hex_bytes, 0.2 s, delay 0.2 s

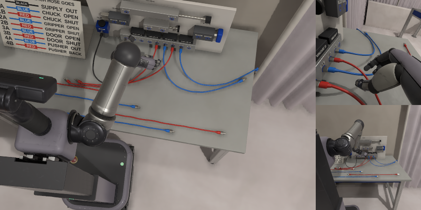R -38 1384 657, 31 79 53, 87 -2 -49, 13, tips 12 21 105, 13 57 105, 6 37 62, -8 34 55. Base. Camera 2281, -2 95 30, 100 2 0

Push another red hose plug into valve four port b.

6AC7407116F3854945D6A800800800800800800800800800800800800800800800
